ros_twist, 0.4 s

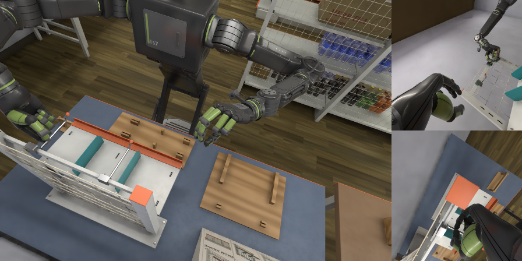R 604 -62 1164, 15 89 -44, -5 -44 -90, 0, tips 18 37 106, 20 52 108, 6 45 63, -10 43 56, -22 42 51. L 458 283 1199, 83 -30 -48, -27 53 -80, 22, tips 15 -28 124, 24 -65 126, 6 -65 125, -10 -40 66, -21 -39 59. Base. Camera 734 313 1632, -55 -11 -83, -36 93 11

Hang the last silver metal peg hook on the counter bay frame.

right_twist: {linear: {x: -0.004, y: 0.001, z: -0.012}, angular: {x: 0.00, y: 0.00, z: 0.00}}
right_gripper: {position: 0.000}
right_thumb: {thumb_x: 0.000, thumb_y: 0.000, thumb_z: 0.000}
right_index: {index_x: 0.000, index_y: 0.000, index_z: 0.000}
right_middle: {middle_x: 0.000, middle_y: 0.000, middle_z: 0.000}
right_ring: {ring_x: 0.000, ring_y: 0.000, ring_z: 0.000}
right_little: {little_x: 0.000, little_y: 0.000, little_z: 0.000}
left_twist: {linear: {x: 0.001, y: 0.000, z: 0.000}, angular: {x: 0.00, y: 0.00, z: 0.00}}
left_gripper: {position: 0.022}
left_thumb: {thumb_x: 0.000, thumb_y: 0.000, thumb_z: 0.000}
left_index: {index_x: 0.000, index_y: 0.000, index_z: 0.000}
left_middle: {middle_x: 0.000, middle_y: 0.000, middle_z: 0.000}
left_ring: {ring_x: 0.000, ring_y: 0.000, ring_z: 0.000}
left_little: {little_x: 0.000, little_y: 0.000, little_z: 0.000}
cmd_vel: {linear: {x: 0.000, y: 0.000}, angular: {z: 0.000}}
